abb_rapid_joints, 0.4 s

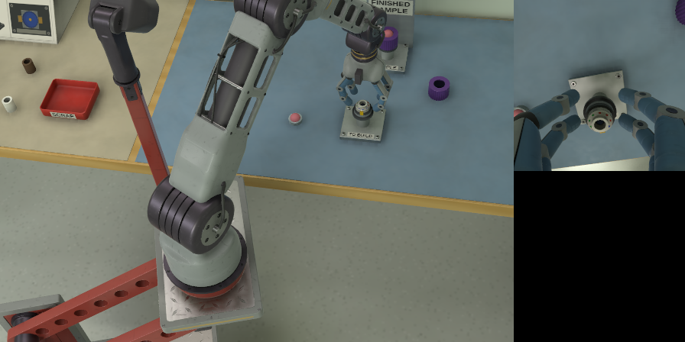R joints -43 39 101 0 40 72, 681 389 913, 0 0 -100, 88 -48 0, 46, tips 18 -31 146, 18 31 147, -18 33 147, -18 -33 147. Torso joints 445. Base. Camera 427 -897 2412, -2 60 -80, 99 -13 -11
MoveAbsJ [-43.2,39.1,101.2,-0.1,39.8,72.0], vmax, fine, tool0;
g_MoveTo 46.5;
Set_thumb [18.4,-31.1,146.5];
Set_index [18.4,31.3,146.6];
Set_middle [-18.4,32.5,146.6];
Set_ring [-18.4,-32.8,146.8];
Set_torso [445.0];
Set_base [0.0,0.0,0.0];

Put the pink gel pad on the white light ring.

MoveAbsJ [-47.6,34.4,105.0,-0.1,40.7,61.7], vmax, fine, tool0;
g_MoveTo 46.6;
Set_thumb [18.4,-30.7,146.4];
Set_index [18.4,31.7,146.8];
Set_middle [-18.4,30.6,146.6];
Set_ring [-18.4,-31.8,146.8];
Set_base [-0.1,0.1,0.0];
